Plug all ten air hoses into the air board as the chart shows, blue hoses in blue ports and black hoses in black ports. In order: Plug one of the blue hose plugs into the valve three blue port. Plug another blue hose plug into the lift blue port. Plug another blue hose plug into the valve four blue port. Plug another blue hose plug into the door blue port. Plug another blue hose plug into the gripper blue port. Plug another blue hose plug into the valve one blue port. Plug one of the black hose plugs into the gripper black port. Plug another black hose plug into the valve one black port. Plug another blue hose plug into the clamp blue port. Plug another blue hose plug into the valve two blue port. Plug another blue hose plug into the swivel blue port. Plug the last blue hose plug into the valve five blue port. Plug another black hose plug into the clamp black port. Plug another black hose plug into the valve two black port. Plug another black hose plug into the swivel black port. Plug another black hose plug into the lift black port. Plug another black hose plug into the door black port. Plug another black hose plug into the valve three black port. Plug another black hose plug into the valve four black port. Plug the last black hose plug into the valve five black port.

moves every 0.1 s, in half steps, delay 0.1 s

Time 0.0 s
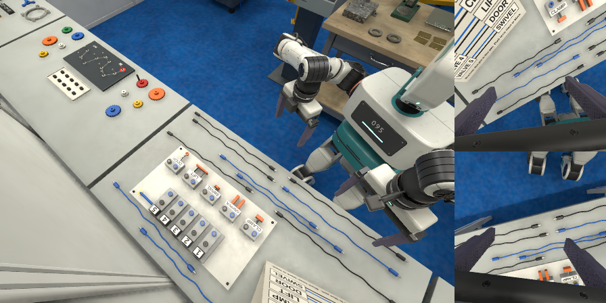C561 R558671369500600500544500410128e558638436 L586651288501600500456500590128e652618276

hold
R500494500 L500494500
R500482500e500482500 L500482500e500482500
R500464500e500464500 L500464500e500464500
R500452500e500456500 L502452501e499456502
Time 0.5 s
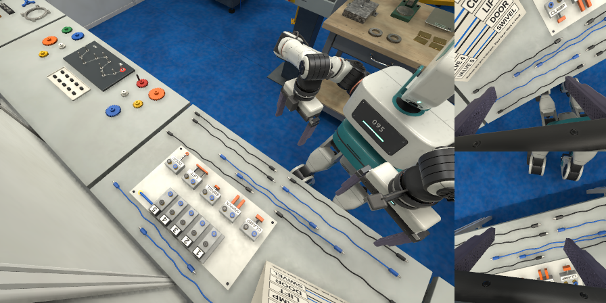C561 R558668369500600500544500410128e559636436 L586648288501600500456500590128e651616276

R500452500e501456498 L500450500e498456504
R500456500e501456498 L498454499e499456502
R500458500e500458500 L500458500e500458500
R500464500e499462502 L500466500e502462496
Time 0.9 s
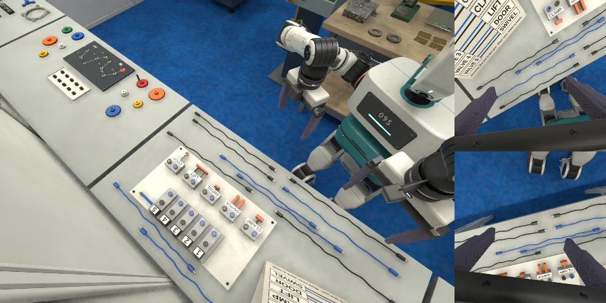C561 R558657369500600500544500410128e559624436 L586636288501600500456500590128e651604276

R500478500e498472504 L500480500e503470493
hold
hold
hold
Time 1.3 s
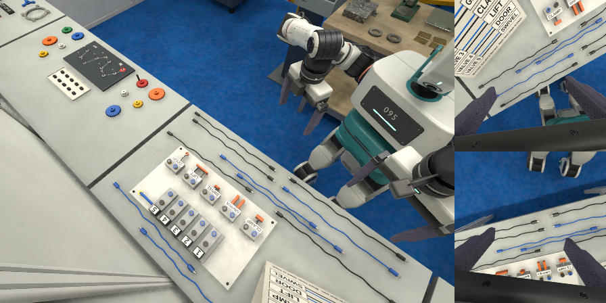C561 R558654369500600500544500410128e558620436 L586634288501600500456500590128e652600275

hold
hold
B500500498
B501500491
B502500482
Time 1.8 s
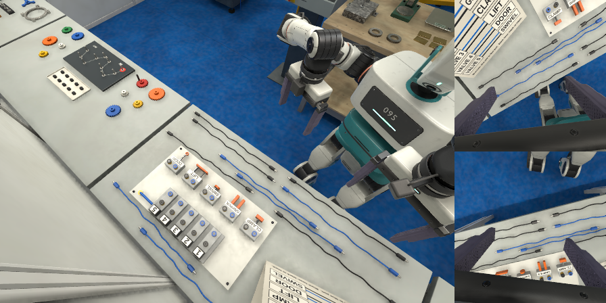C561 R558654369500600500544500410128e559620437 L585634288501600500456500590128e650600276

B503500473
L499500502 B504500464
R499500502 L499500502 B505500455
B505500448
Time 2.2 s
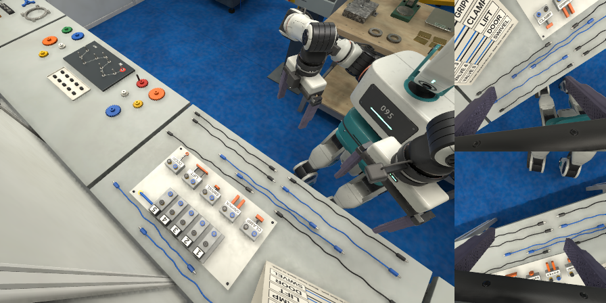C561 R556654377500600500537500407128e562620444 L577634294501600500463500593128e642600277

B506499441
L499500502 B507499435
R501500503 B507500430
B508500426
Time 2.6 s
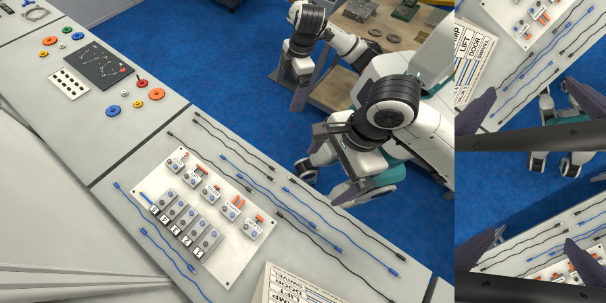C561 R554654397500600500519500402128e572620462 L560634311501600500480500598128e620600282

B508499424
B508499422
B508499421
R500500500 B508500421
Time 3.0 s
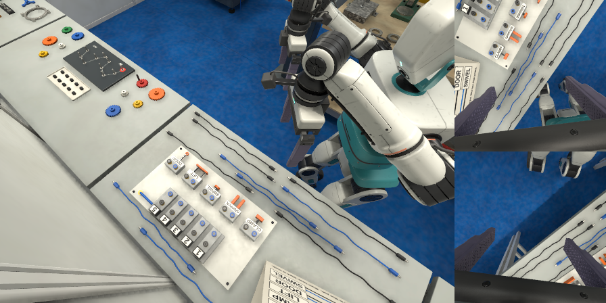C561 R558654425500600500493500400128e594620485 L540634341501600500507500600128e588600300

B508500423
B508500426
B508499429
B507499434
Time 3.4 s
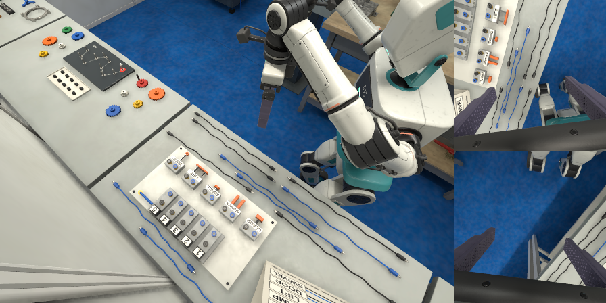C561 R567654448500600500470500405128e616620498 L530634371501600499530500595128e567600319

B506499440
B505500447
B505500455
B504500463
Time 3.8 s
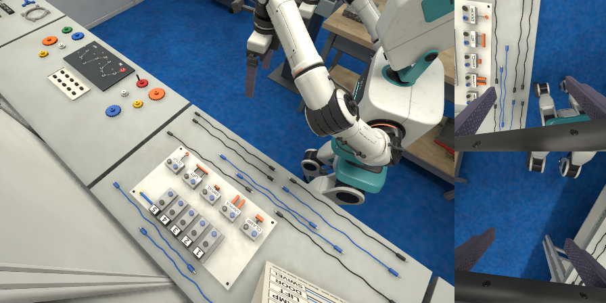C561 R576654463500600500455500411128e630620503 L527634392501600499545500589128e557600332

R498500499 B503500471
B502500480
L499498497 B501500490
R499500497 L500500496 B503500497
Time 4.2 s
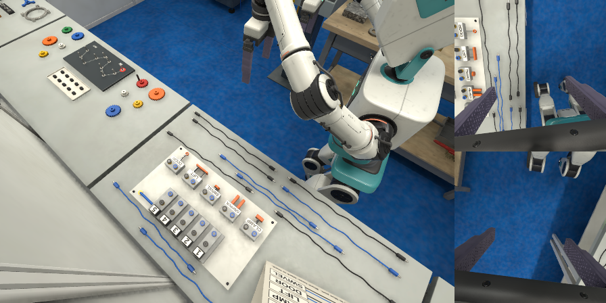C561 R582654471500600500446500416128e640620505 L527634405500600499553500585128e551600342

L499500497 B511500500
B523500501
B535500500
B546500499
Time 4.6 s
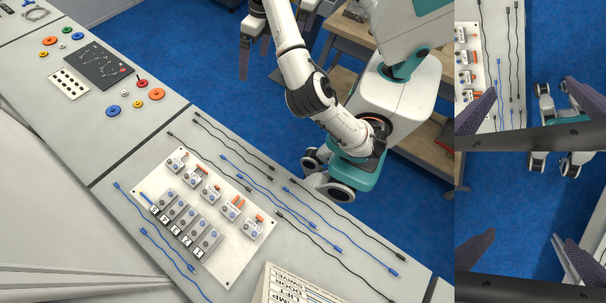C561 R579654473499600500446500416128e636620508 L524633407500600500554500584128e547600345

B554500499
B559500500
B562500500
B563500499
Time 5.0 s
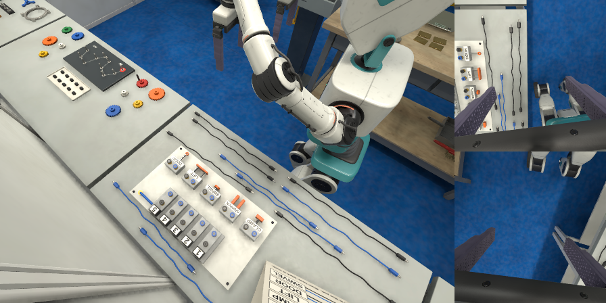C561 R556654487500600500446500416128e611620524 L501634422500600500554500584128e522600361

B562500499
B558500499
B551500500
B542500500
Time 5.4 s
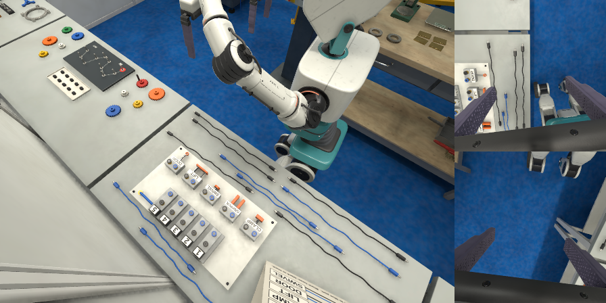C561 R536654501500600500446500416128e594620535 L480634435501600499554500584128e504600373

L504498497 B533500500
B522500500
B510500500
B502500504
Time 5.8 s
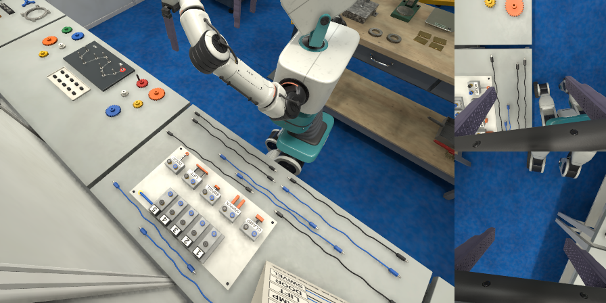C561 R523654509500600500446500416128e581620543 L467634444501600499554500584128e491600381

B502500513
B506500524
L496502500 B509500534
R496502500 L496502498 B512500543
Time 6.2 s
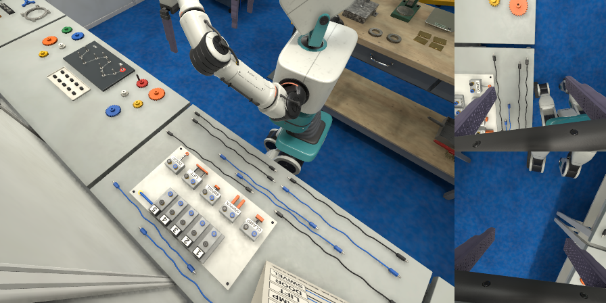C561 R519654507500600500449500414128e575620544 L466634439500600500551500586128e492600378

B515501552
B517501560
R496500498 B518501566
B519501571
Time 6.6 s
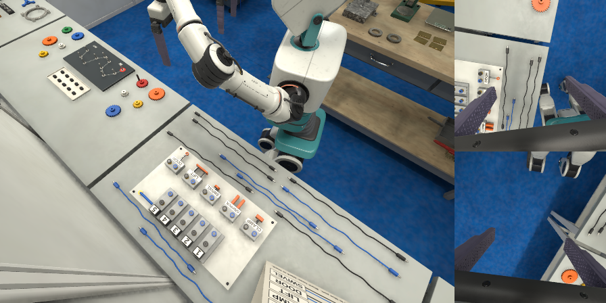C561 R501654497500600500463500407128e551620542 L459634422500600500537500593128e495600365

L501500498 B519501575
B520502577
B520502578
B520502577
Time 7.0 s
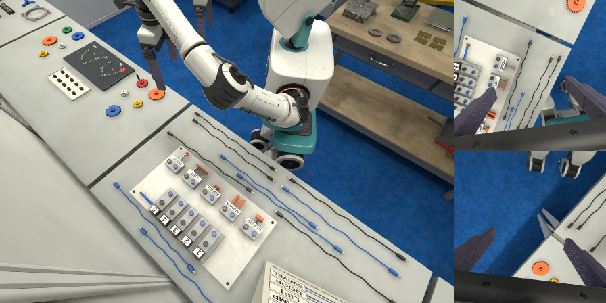C561 R479654478500600500485500401128e517620533 L456634395501600500514500599128e503601348

B520501574
B519501570
B517501565
B515501559
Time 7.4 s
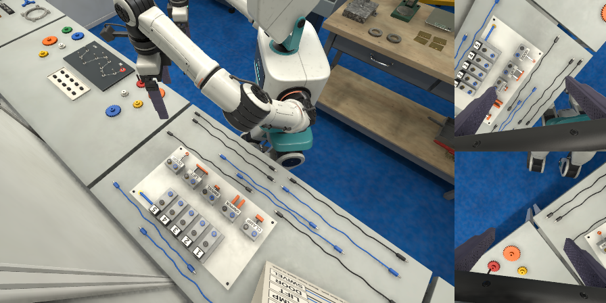C561 R460654451500600500511500401128e480620512 L458634365501600500489500599128e518601330

B513501551
B511500542
B509500532
R501500503 L500498504 B506500522
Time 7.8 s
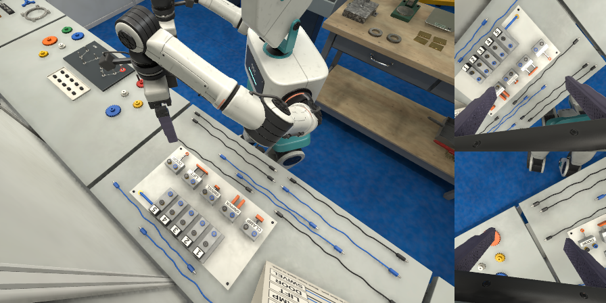C561 R453654435500600500524500403128e467620501 L463634350501600500475500597128e525601325

R501500503 B503500512
L499500502
L499500502
R499500502
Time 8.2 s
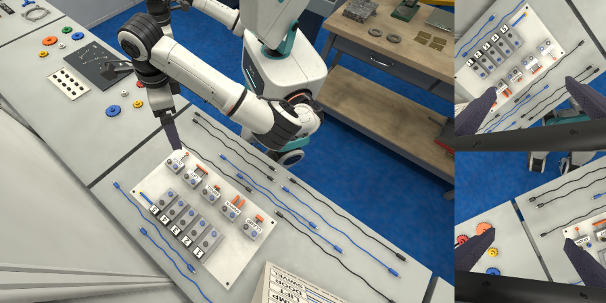C561 R451654430500600500529500404128e462620496 L465634346501600500471500596128e528601323

hold
hold
L499504497502498501500
L499508497503494499496e506498496
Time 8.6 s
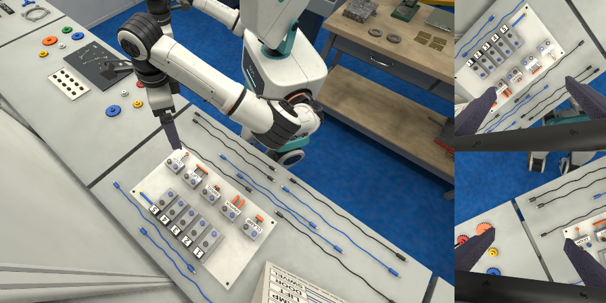C561 R451654431500600500528500404128e462620497 L465634346501600500471500596128e528601323

L497514492505488498500e510494498
L494518488507484499491e512496493
L491524482512478499500
L488530479513474500494
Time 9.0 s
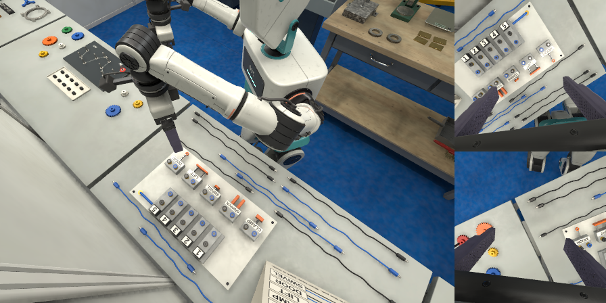C561 R451654431500600500529500404128e462620497 L464638343501600507459494591119e530601321

L487534476514472498500
L489532477516470499495
L488532479516470499500
L487536480514470498495e510520478
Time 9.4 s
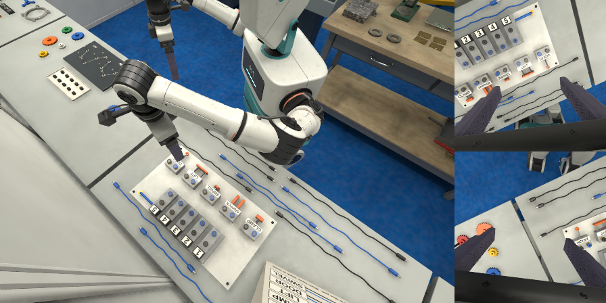C561 R451654431500600500528500404128e462620497 L461644339500599517442486580109e531605316

L485536480514470498500
L485534477516470499495
L485534475515470501500
L487534476513470500494
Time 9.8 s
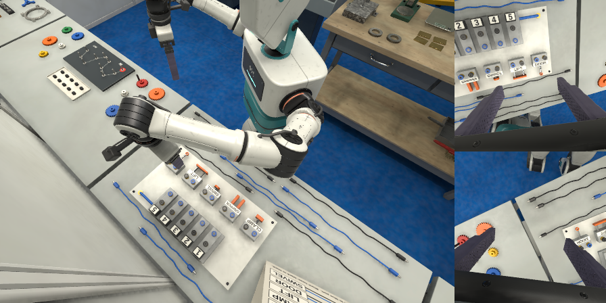C561 R451654431500600500528500404128e462620497 L458652334496596528425478562099e532610311

L488534479514470498500
L487532480514472498495
L486532478514472498500
L485532475516470499495
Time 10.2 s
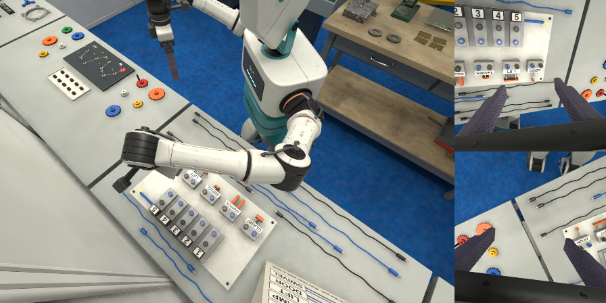C561 R451654431500600500528500404128e462620497 L455660329490592537413474541088e535615306

L484532474516470499500
L483532476513470500495e514516485
L483532476513470500500
L485530477516470499495
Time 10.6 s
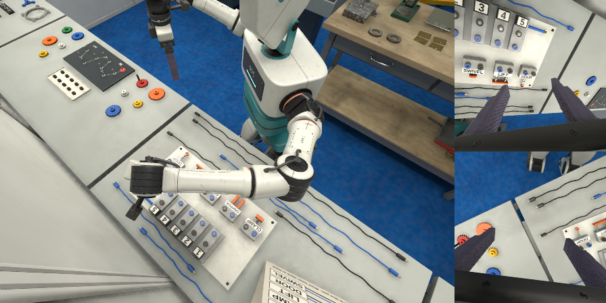C561 R451654431500600500528500404128e462620497 L451667324481588544406471517078e538620302

L485532475516470499500
L484532472514470498495
L484532474514470498500
L484532474513470500495
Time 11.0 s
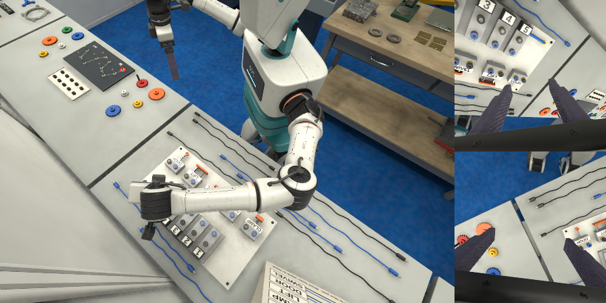C561 R451654431500600500528500404128e462620497 L447675317470582549405473488068e541627298

L484534474513470500500
L484534474516470499494
L484534472516470499500
L485534471514470498495
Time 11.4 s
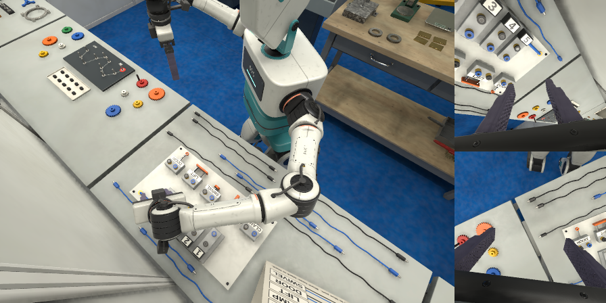C561 R451654431500600500528500404128e462620497 L444681312461577550409476466057e544631295

L484532472514470498500
L484532472513470500495e512512493
L484532472513470500500
L484528472513470500495
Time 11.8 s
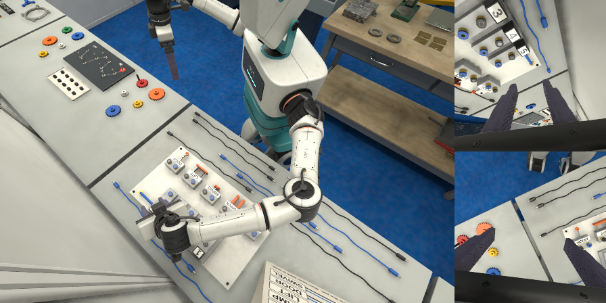C561 R451654431500600500528500404128e462620497 L441689306450572548419482444047e547635294

L484530474516470499500
L482530473516470499495
L483532472514470498500
L484534472514472498497
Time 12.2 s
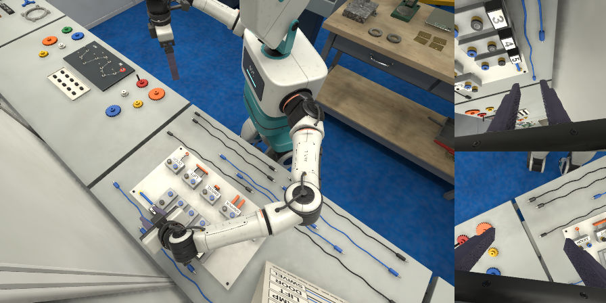C561 R451654431500600500528500404128e462620497 L437695300440567544434491425037e548639292

L484538474512474499500
L480544477509478500500
L479548483507484499500
L479550488504490500500
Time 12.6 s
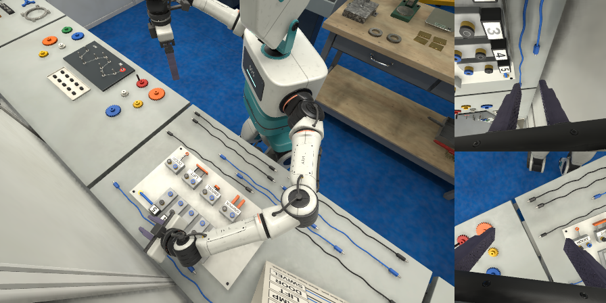C561 R451654431500600500528500404128e462620497 L433705294434564538449498414034e548643292

L477550493502494501500
L476550495500498500503
L479542498500500500500
L484536501
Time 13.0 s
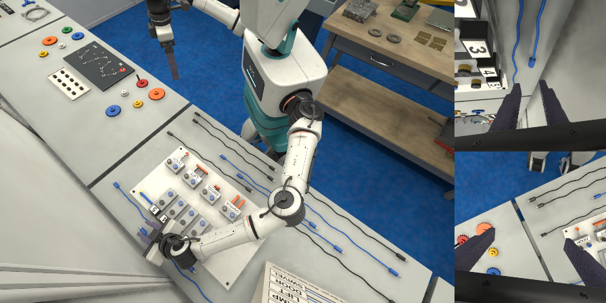C561 R451654431500600500528500404128e462620497 L428716293433564537452500412034e541649294

L488524501
L492514498499500502495
L496506498e492498503
hold
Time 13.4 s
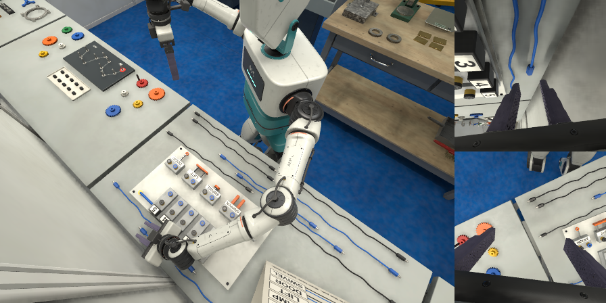C561 R451654431500600500529500404128e462620497 L426720293432564537452500412037e537653295

L499500502500498500505
hold
hold
hold
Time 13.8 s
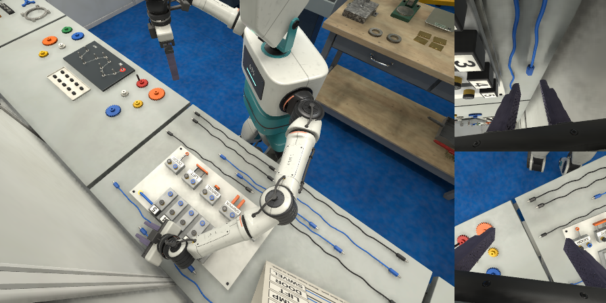C561 R451654431500600500528500404128e462620497 L425721293432563537452500412032e537652295

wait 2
L498504499
L493508501
L488516503500502500503
L485522504
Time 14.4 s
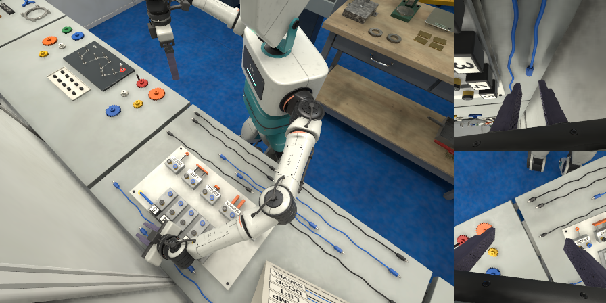C561 R451654431500600500528500404128e462619497 L425721293432564537452500412032e536652296

L484526506501500498500
L487524505
L492520503500500500495
L496516500
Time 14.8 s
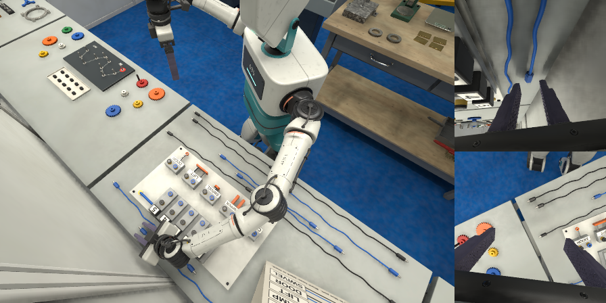C561 R451654431500600500528500404128e462619497 L422727294433564538452500413035e531656298

L498512499
L500506500
hold
hold
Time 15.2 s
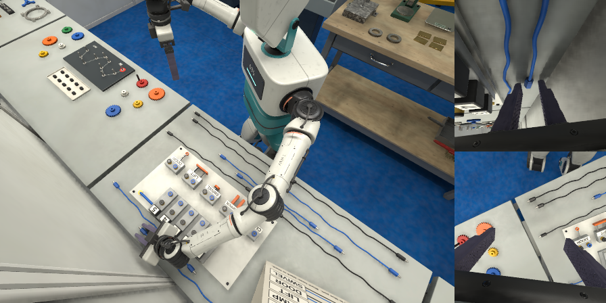C561 R451654431500600500529500404128e462619497 L421729294433564537452500413030e530658299

hold
L501502498
hold
L500502500
L499502502
